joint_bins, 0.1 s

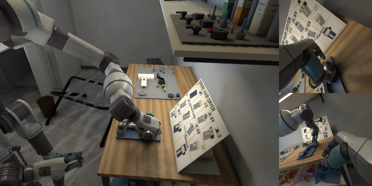R joints -4 43 -38 123 22 -8 60, 384 3 67, 8 86 -50, 97 5 25, 6, tips 22 45 153, 30 71 155, 6 71 154. L joints 50 40 -62 105 11 -102 61, 637 250 79, -14 40 -91, -94 -33 0, 39, tips 22 -17 153, 21 -98 155, 9 -54 93. Torso joints 560. Base. Camera 817 -338 728, -31 77 -56, 92 38 2

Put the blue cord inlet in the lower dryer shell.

128 128 128 128 128 128 128 14 128 128 128 128 128 128 128 128 128 128 131 134 131 131 130 129 81 128 126 128 128 130 128 128 128 128 128 128 128 128
